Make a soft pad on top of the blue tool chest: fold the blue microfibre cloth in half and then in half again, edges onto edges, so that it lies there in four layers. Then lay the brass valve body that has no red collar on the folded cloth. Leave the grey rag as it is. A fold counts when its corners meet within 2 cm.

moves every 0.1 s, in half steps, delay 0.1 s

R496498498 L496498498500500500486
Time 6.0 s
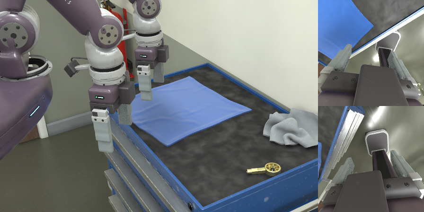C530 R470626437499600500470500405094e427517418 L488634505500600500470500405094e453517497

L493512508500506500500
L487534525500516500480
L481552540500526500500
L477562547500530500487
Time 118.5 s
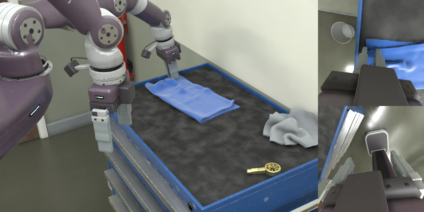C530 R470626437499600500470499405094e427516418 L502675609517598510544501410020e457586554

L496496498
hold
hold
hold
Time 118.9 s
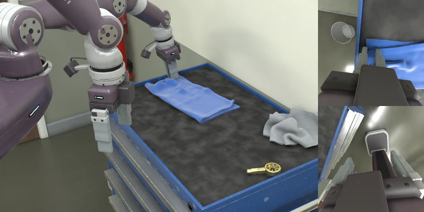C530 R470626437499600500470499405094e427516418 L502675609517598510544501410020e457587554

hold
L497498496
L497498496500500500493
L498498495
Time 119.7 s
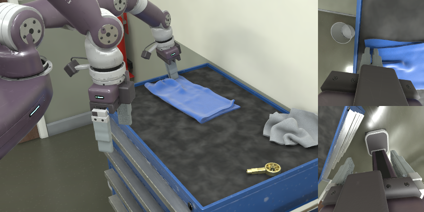C530 R470626437499600500470499405094e427516418 L503675609517598510544501410008e458585554

L499498493
L499498493
L500496491
hold
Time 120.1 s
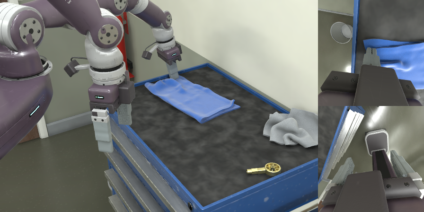C530 R470626437499600500470499405094e427516418 L503675608517598510544501410000e458584553

hold
L496494498
L496490498
L498486495
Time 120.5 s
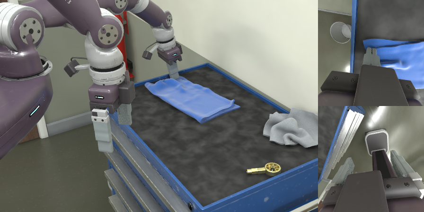C530 R470626437499600500470499405094e427516418 L504675607517598510544501410000e458583553

L499484493
hold
L497494496
hold
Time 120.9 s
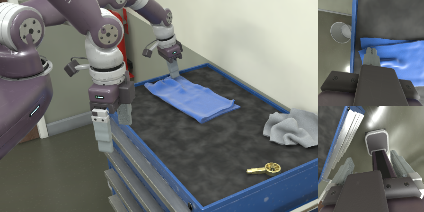C530 R470626437499600500470499405094e427516418 L504673606517598510544501410000e459580553

hold
L495476497498498504514
L489456492496492507528
L470464479493486512500
L450488466489482517511
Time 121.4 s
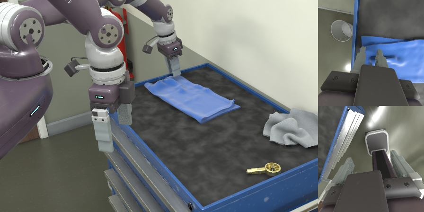C530 R470626437499600500470499405094e427516418 L503668606514599509546501411028e459576553

L444500460486480517500
L447506464489482517500
L464514478493490510500
L482522490495496504500
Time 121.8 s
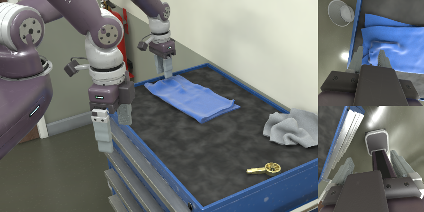C530 R470626437499600500470499405094e427516418 L493668599502600502558501418039e458570552

L488518500
L490508506
L489502508
L488498509
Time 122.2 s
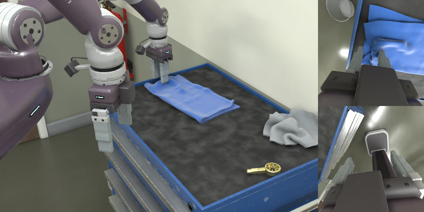C530 R470626437499600500470499405094e427516418 L491672599500600500559500419039e458574553

L490496510
L491498509
hold
L496498500
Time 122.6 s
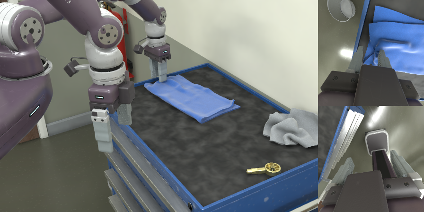C530 R470626437499600500470499405094e427516418 L489672601500600500559500419039e456575554

hold
hold
L493494505
L487492511
L489482512
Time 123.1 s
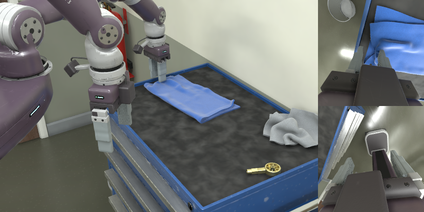C530 R470626437499600500470499405094e427516418 L488672602500600500559500419039e456575554

L495472509503502499503
L519474506506506494500
L542486507507512490492
L553496511509516487500
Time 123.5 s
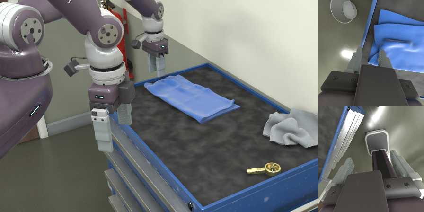C530 R470626437499600500470499405094e427516418 L489668605502600502557500418042e455573555

L553504515509516487500
L550510518511516488500
L541512518511514488500
L521506511507508490500
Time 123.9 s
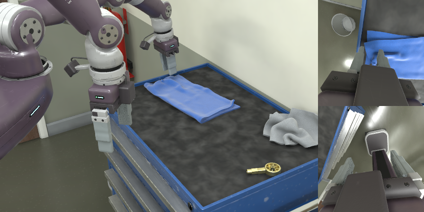C530 R470626437499600500470499405094e427516418 L501669608511599508547502412035e458580553

L505500503503504495503
hold
L496498498500500500494
hold
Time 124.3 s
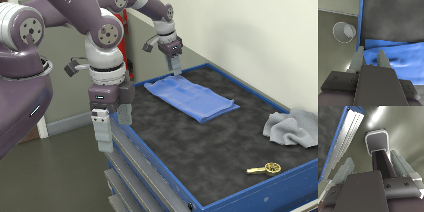C530 R470626437499600500470499405094e427516418 L504670610515598510544503410038e458583553

hold
hold
hold
L496498498501500498489
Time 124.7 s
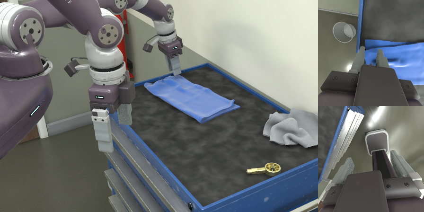C530 R470626437499600500470499405094e427516418 L504670610515598510544503410032e458583553

L496502495
L494506494498500499500
L494508494496500498500
L496508495
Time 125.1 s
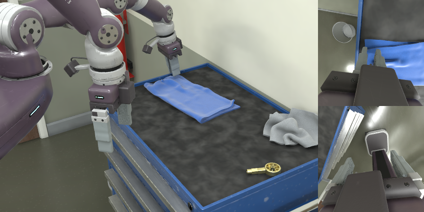C530 R470626437499600500470499405094e427516418 L503671609515598509544502410021e458583553

L496508495498500499500
L495508493496500498500
L494508494
L496508495
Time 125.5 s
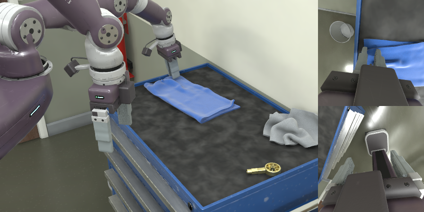C530 R470626437499600500470499405094e427516418 L503674609517598507544499410021e457586553

L497508496
L497508496
L497508496
L497510496
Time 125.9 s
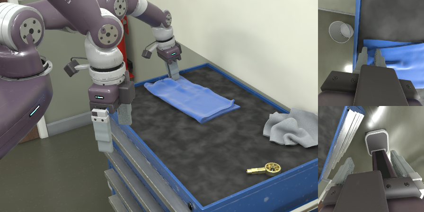C530 R470626437499600500470499405094e427516418 L503675609517598507544499410020e457589553

L497496496
hold
hold
hold
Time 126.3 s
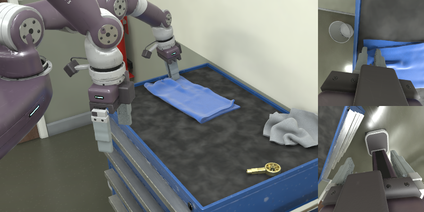C530 R470626437499600500470499405094e427516418 L503675609517598507544499410020e457589553

hold
hold
L498498495500500500494
L499498493500500500490
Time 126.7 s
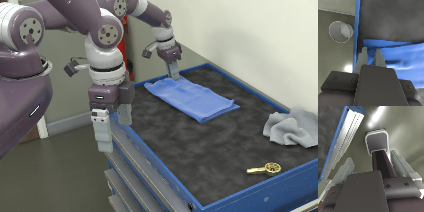C530 R470626437499600500470499405094e427516418 L503675609517598507544499410021e457589553

L500498491
L500498491500500500496
L499498490
L499498490500498500495
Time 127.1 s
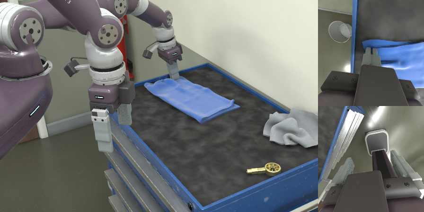C530 R470626437499600500470499405094e427516418 L504675607516598507544499410004e458587553

L500498491
L499498493
L498498495
hold
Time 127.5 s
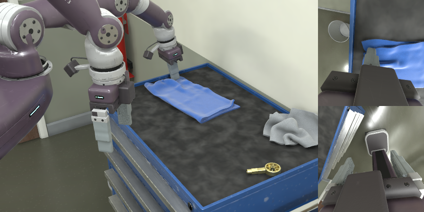C530 R470626437499600500470499405094e427516418 L504675606516598507545499410000e458585553

L497494496
L497490496
L498486495
L501484494
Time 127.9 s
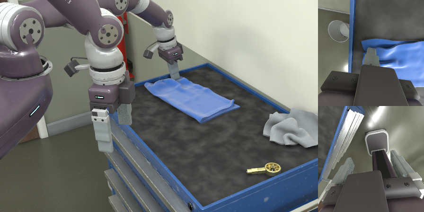C530 R470626437499600500470499405094e427516418 L504674606516598507544499410000e459584553

L498488495
hold
hold
hold
L500472484502512501514
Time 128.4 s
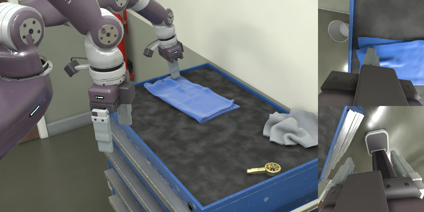C530 R470626437499600500470499405094e427516418 L505673605516598507544499410000e459582553

L500448470501524503520
L499448461501530503500
L497464455500534504507
L498478453502536505500
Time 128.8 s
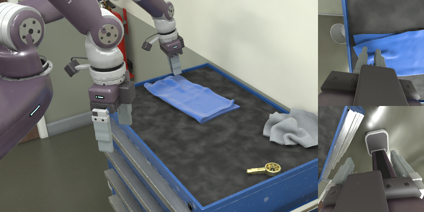C530 R470626437499600500470499405094e427516418 L505666601516599506531501405020e460571551

L499488456502536505507
L499492456500536504500
L497494455500536504507
L498492453502536505500
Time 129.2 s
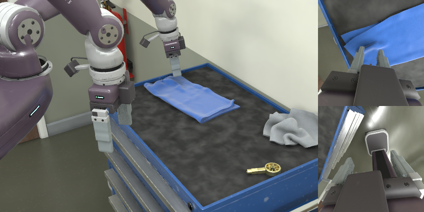C530 R470626437499600500470499405094e427516418 L505663591514599503505503400034e462563548

L497494455502534505503
L497496455500534504500
L496498457500536504500
L495500459502536505500
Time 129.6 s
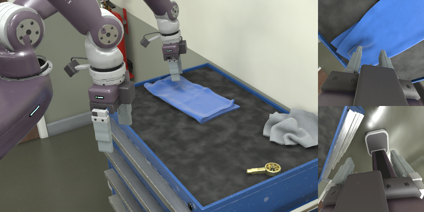C530 R470626437499600500470499405094e427516418 L505662582511599501479504402044e464558544

L495502459502534505500
L495502459502534505500
L496504457500536504500
L497506460500536504500
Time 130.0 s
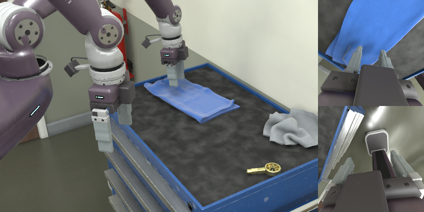C530 R470626437499600500470499405094e427516418 L505663573507600500454503412044e466555540

L495512459502534505500
L494520460502534505500
L496524461500534504500
L499526465501532503500
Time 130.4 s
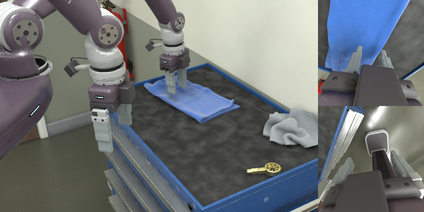C530 R470626437499600500470499405094e427516418 L505666565503600500432502427044e469555536

L498524470501526503500
L496514482501514503500
hold
hold
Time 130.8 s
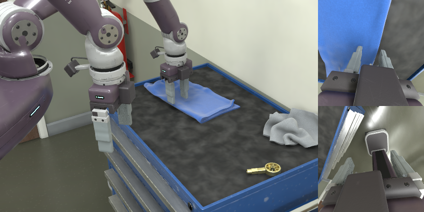C530 R470626437499600500470499405094e427516418 L505672559500600500419500441044e472558534

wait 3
L498498499
hold
L498498499
hold
hold
L496498498501502498478
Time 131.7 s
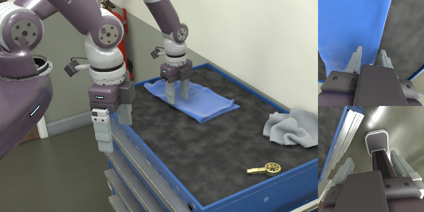C530 R470626437499600500470499405094e427516418 L505672559500600500420500441044e472558534

L494502499502502496500
L493506501503500495500
L491508500503500495500
L491506500505500496500
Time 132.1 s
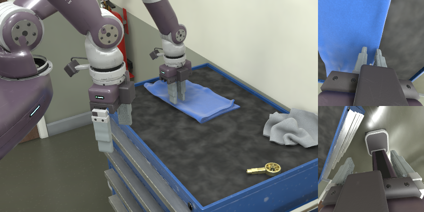C530 R470626437499600500470499405094e427516418 L504673559502600501419503441022e471558534

L493506501505500496500
L494508499
L496510500
L496510498
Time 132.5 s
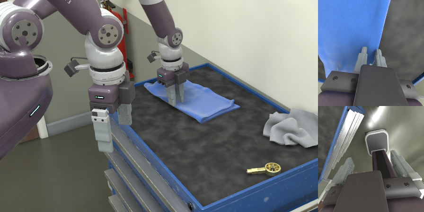C530 R470626437499600500470499405094e427516418 L503675559505600504419506441022e471559534

L496510498
L498510499
L498496499
L496496498
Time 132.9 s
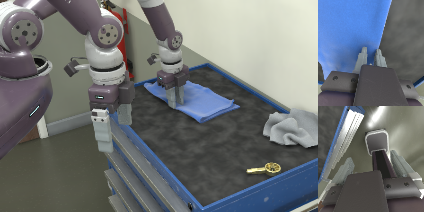C530 R470626437499600500470499405094e427516418 L503676559505600504419506441022e471560535

hold
hold
hold
hold
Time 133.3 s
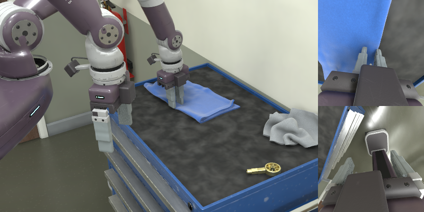C530 R470626437499600500470499405094e427516418 L503676559505600504419506441022e471560535

L500500500500500500495
L503500504500500500490
L503500504
L503500504500500500494
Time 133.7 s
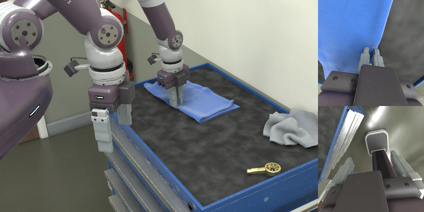C530 R470626437499600500470499405094e427516418 L504676560505600504419506441013e471560535

L505500503
L505502503500500500495
L505500503
L504500505
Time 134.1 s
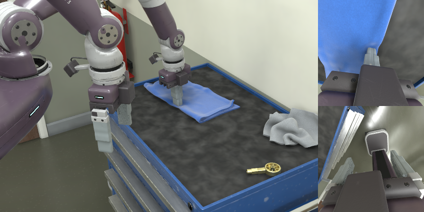C530 R470626437499600500470499405094e427516418 L505676561505600504419506441000e472561535

hold
hold
hold
L498492499
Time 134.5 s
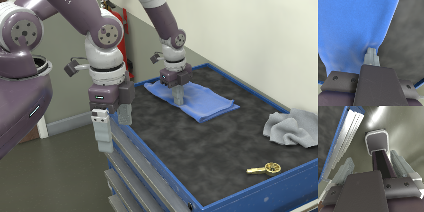C530 R470626437499600500470499405094e427516418 L506676561505600504419506441000e472562535

L498486499501500498526
L493482496504500493500
L489480492506498489530
L485484490507498492500
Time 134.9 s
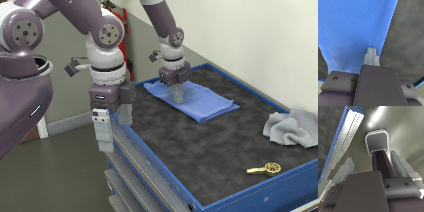C530 R470626437499600500470499405094e427516418 L505674561508600505420509441000e471559535

L487492491
L492496493
hold
hold
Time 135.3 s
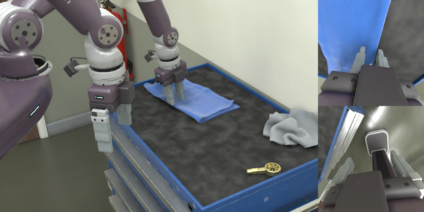C530 R470626437499600500470499405094e427516418 L503672559510599508420513441030e470555534

hold
hold
hold
L496498498500500500503
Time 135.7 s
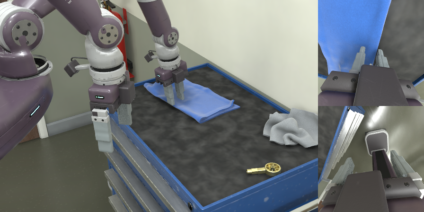C530 R470626437499600500470499405094e427516418 L503673559510599507420512441030e470555534

L496502498
L496506500498500499497
L494508499
L495508497
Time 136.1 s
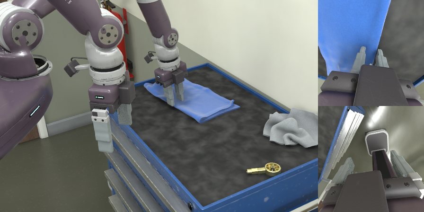C530 R470626437499600500470499405094e427516418 L503674559510599507420512441029e470556534

L496508498
L496508498
L496510498
L498510499500500500497
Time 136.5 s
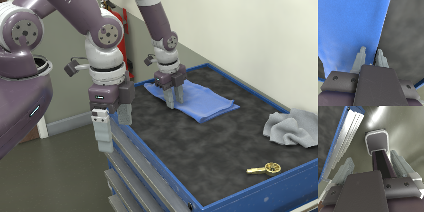C530 R470626437499600500470499405094e427516418 L503676559510599507420512441029e470558535

L498510499500500500509
L498498499
L496496498
hold
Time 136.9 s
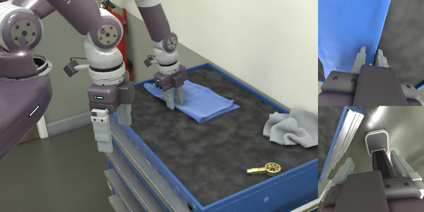C530 R470626437499600500470499405094e428516418 L503676559510599507420513441028e470559535

hold
hold
hold
L496500498500500500493
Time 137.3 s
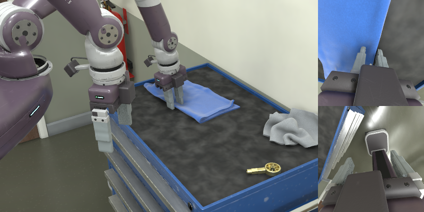C530 R470626437499600500470499405094e427516418 L503677559510599507420512441028e470559535

L500500500
L504500502500500500490
L505500503500500500490
L505502503500500500492
